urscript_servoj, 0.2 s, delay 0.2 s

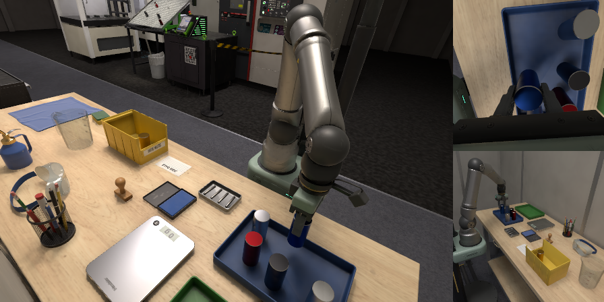R joints -10 12 25 113 -6 55 127, 403 230 124, 0 0 -100, 100 2 0, 42. Torso joints 506. Camera 834 303 578, -68 -49 -55, -61 79 5
servoj([-0.1732, 0.2170, 0.4408, 1.9789, -0.1113, 0.9682, 2.2205])
rq_move(157)
set_torso([0.506])

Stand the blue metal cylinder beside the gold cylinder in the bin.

servoj([-0.1112, 0.0742, 0.4137, 1.8841, -0.0319, 1.1888, 2.0886])
rq_move(191)
